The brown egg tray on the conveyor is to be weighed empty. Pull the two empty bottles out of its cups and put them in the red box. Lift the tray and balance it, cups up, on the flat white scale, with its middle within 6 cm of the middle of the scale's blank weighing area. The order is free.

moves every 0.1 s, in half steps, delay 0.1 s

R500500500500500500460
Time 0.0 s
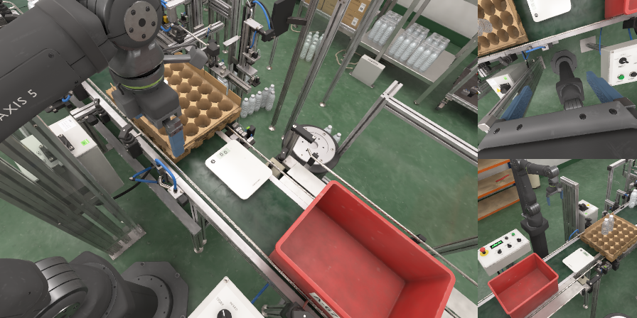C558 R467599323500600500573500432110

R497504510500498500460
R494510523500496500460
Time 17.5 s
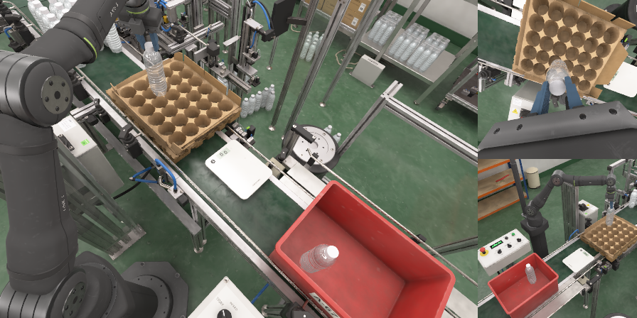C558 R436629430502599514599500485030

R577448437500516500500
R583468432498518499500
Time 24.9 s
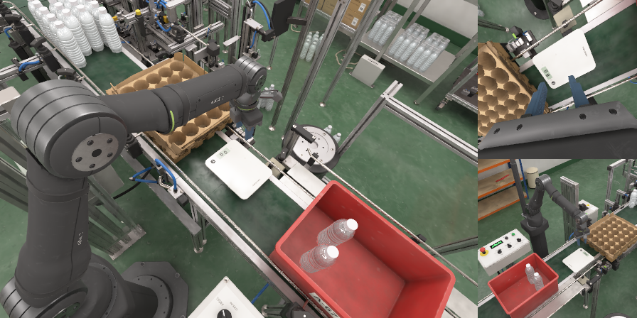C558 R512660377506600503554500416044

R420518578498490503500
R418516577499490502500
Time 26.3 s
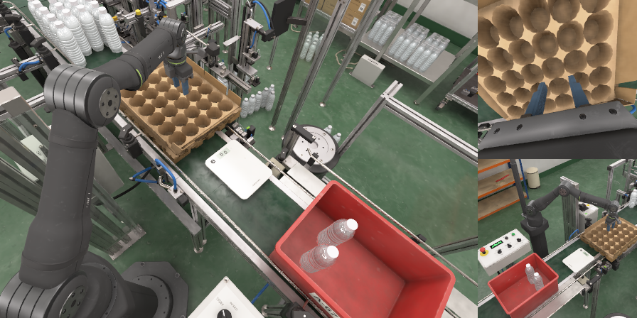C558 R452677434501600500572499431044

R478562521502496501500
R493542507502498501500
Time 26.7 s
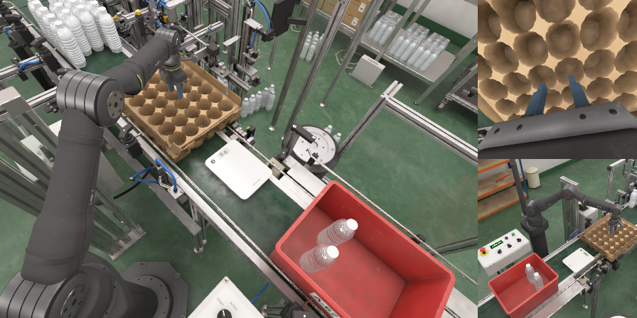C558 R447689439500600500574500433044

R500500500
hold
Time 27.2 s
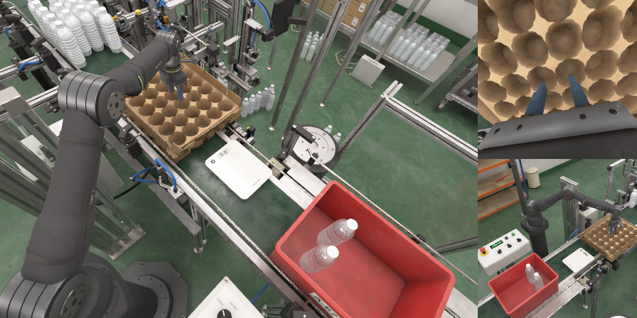C558 R447690439500600500574500432044

R500550503
R501558506
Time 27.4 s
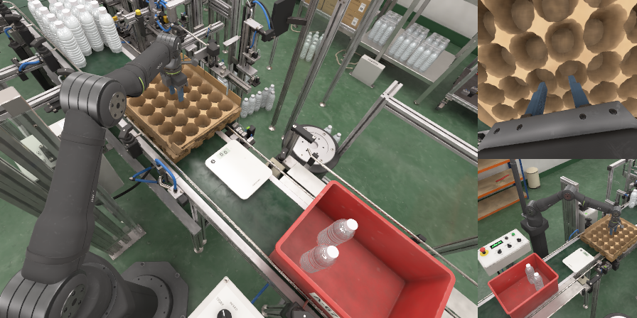C558 R447694439500600500574500432044

R502552504
R500540503
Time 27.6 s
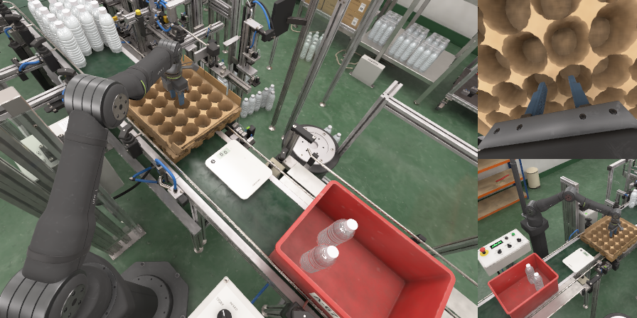C558 R447700440500600500574500432044

R499520502
R500510500
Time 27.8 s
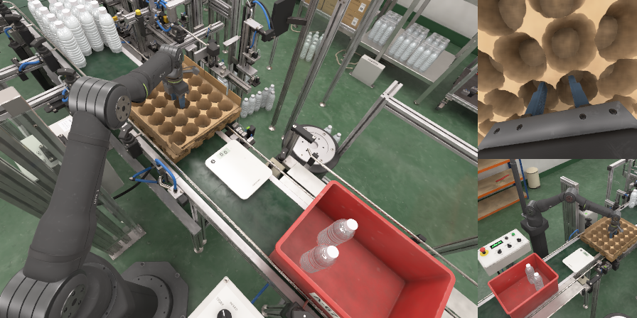C558 R447704440500600500574500432044

hold
R500500500500500500460
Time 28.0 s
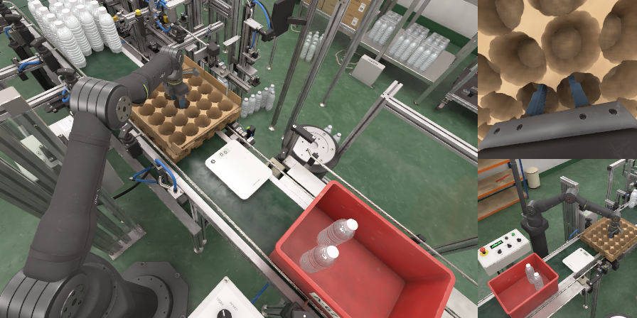C558 R447705440500600500574500432044

R500498500500500500460
R500500500500500500460
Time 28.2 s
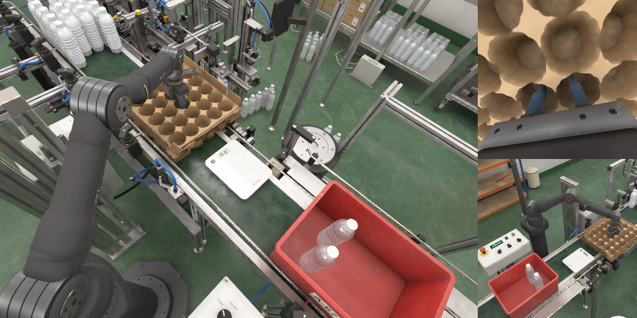C558 R447705440500600500574500432044

R500500500500500500468
hold
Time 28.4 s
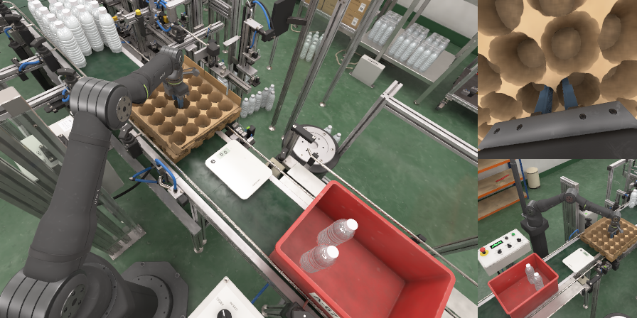C558 R447705440500600500574500432010

hold
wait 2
R500486500
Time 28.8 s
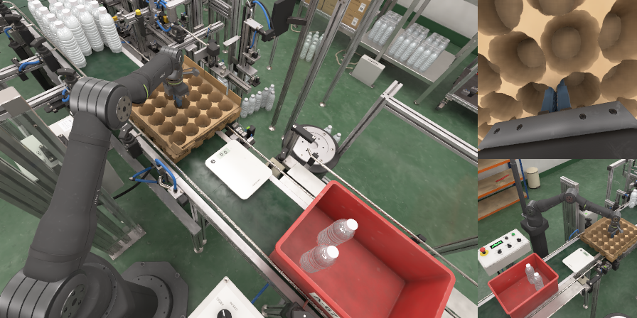C558 R447705440500600500574500432004

R500468497
R499440494
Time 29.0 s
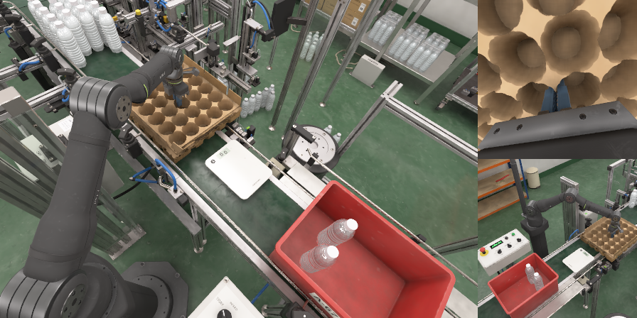C558 R447703440500600500574500432004

R500422490
R510408480
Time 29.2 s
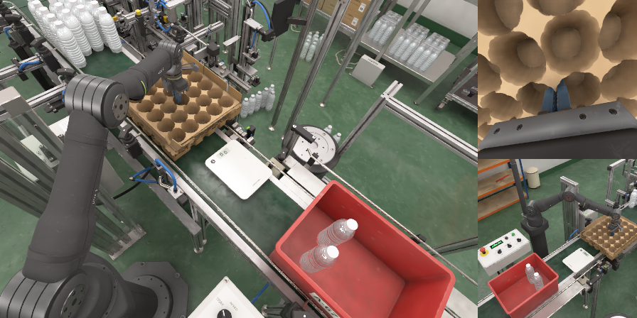C558 R447697439500600500574500432004

R525410469
R549430452
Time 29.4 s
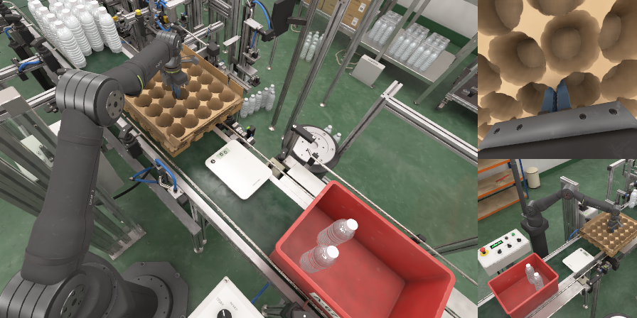C558 R448687437500600500574500433004

R571454435
R582480431
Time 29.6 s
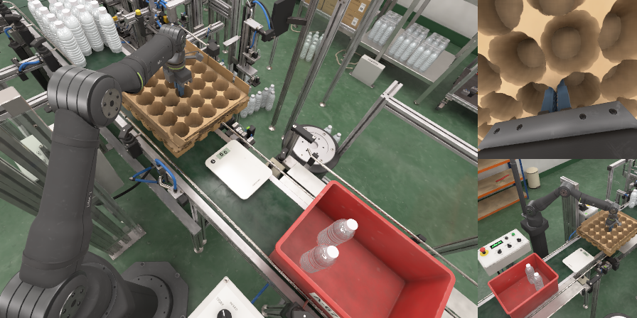C558 R455680431500600500574500433004

R586492429
R589500428
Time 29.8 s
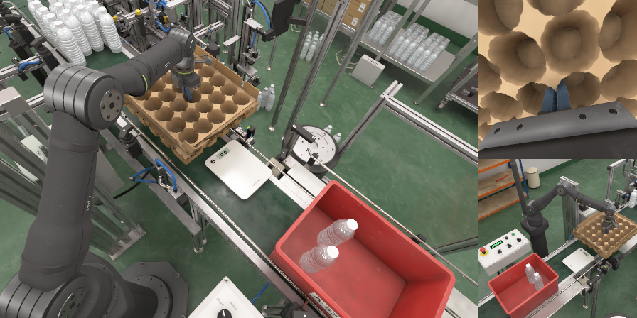C558 R463679423500600500574500433004

R589498428
R587498430
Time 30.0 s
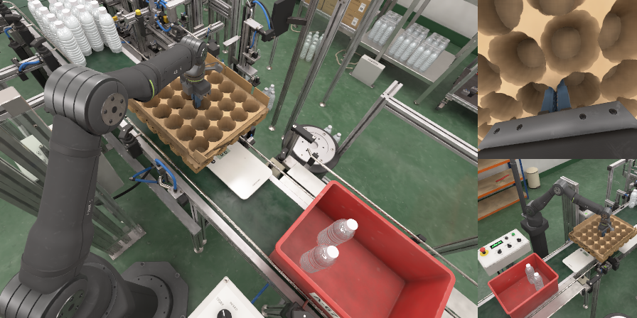C558 R473679416500600500574500433004

R586498429
R586498429
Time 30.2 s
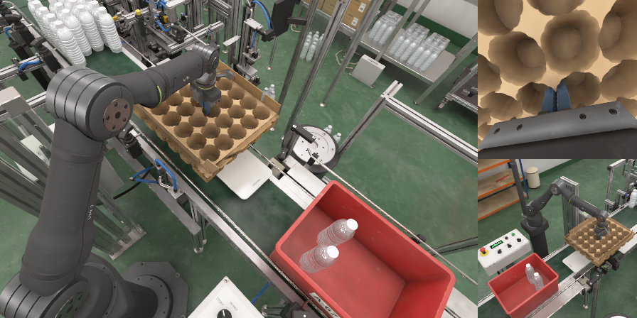C558 R482679408500600500574500433004

R586498429
R590498426
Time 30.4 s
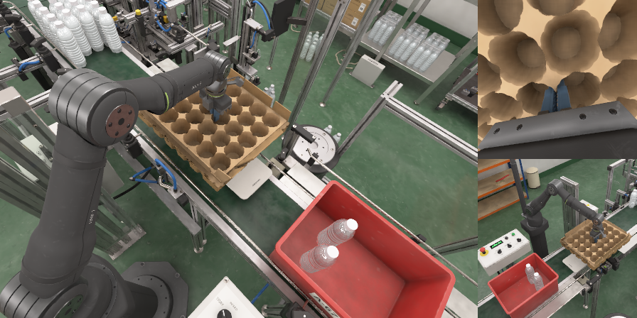C558 R491679400500600500574500433004

R587500430
R587500430
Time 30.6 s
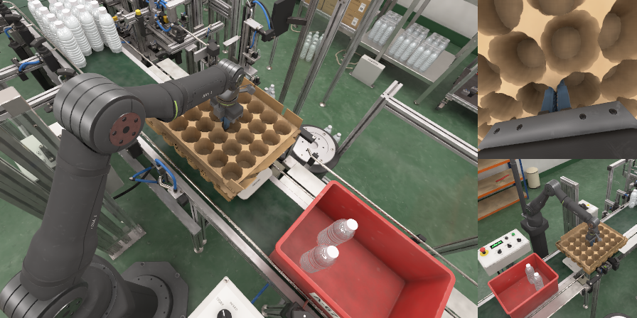C558 R501679392500600500574500433004

R583504432
R578518436
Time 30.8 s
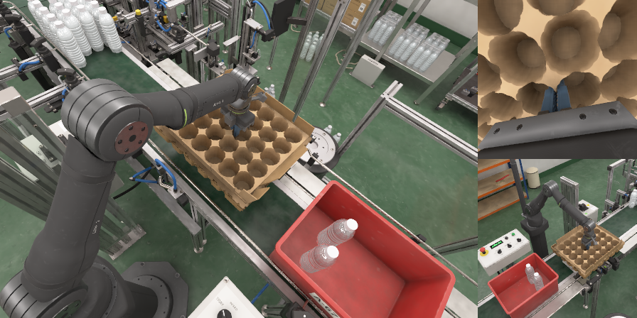C558 R510679385500600500574500433004

R568534443
R553546454
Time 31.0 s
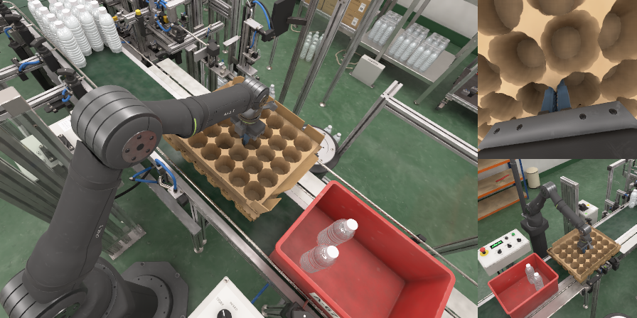C558 R518682378500600500574500433004

R537552465
R526546477
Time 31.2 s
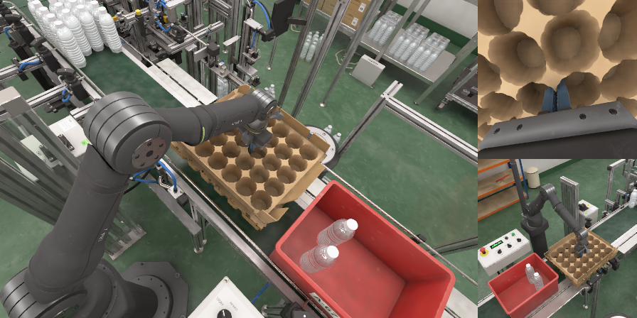C558 R523687374500600500574500433004

R515530486
R506514495
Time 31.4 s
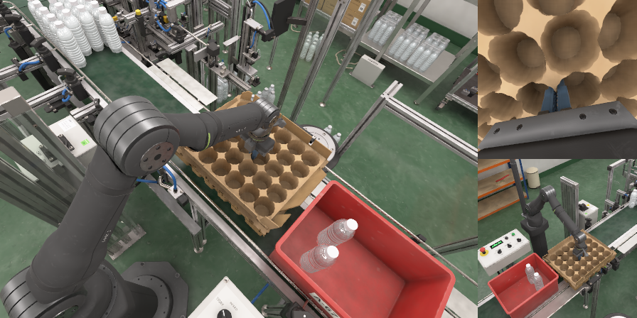C558 R526692372500600500574500433004

hold
hold
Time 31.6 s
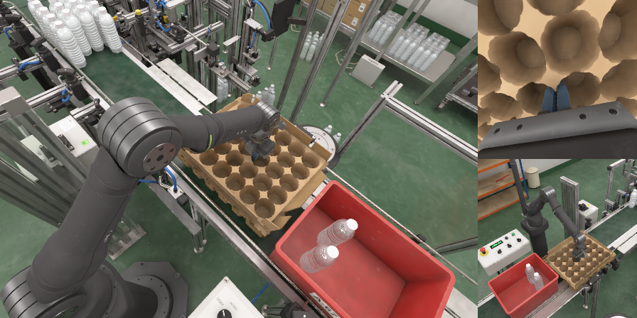C558 R526693371500600500574500432004

hold
R502510497
R505522494498500499500
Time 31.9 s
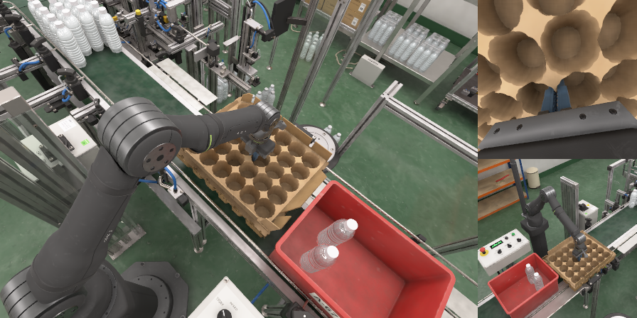C558 R526693371500600500574500432004

R505528494
R503524495497502500500
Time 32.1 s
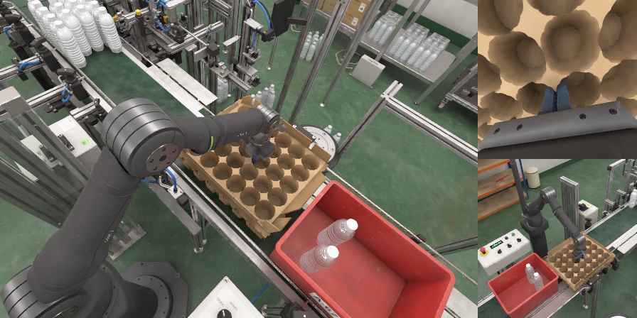C558 R527696370501600499574499432004

R503518495
R503510500498500499500
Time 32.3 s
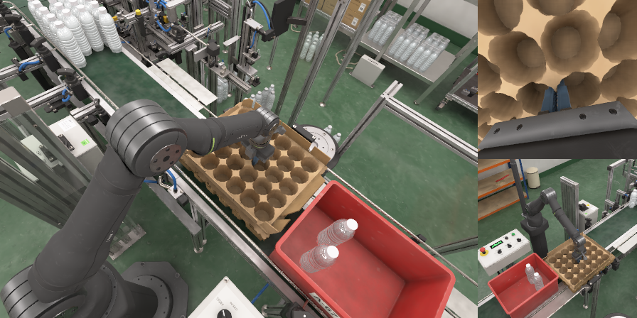C558 R527699370500600498573499432004

hold
hold
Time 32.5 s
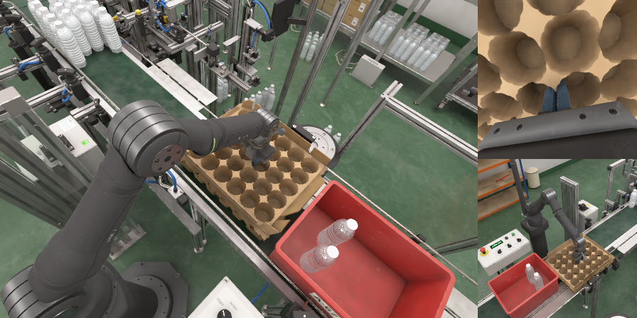C558 R527700370501600498573498432004

hold
R500500500500500500536
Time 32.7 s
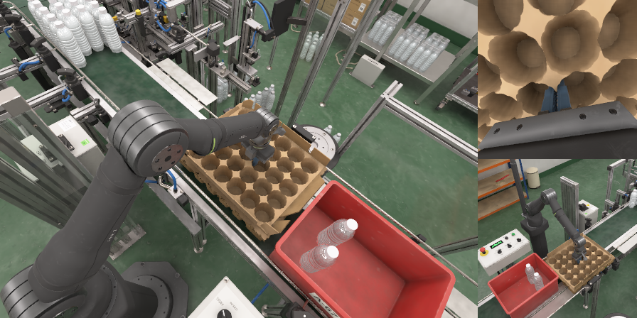C558 R528700370501600498573498432004

hold
hold
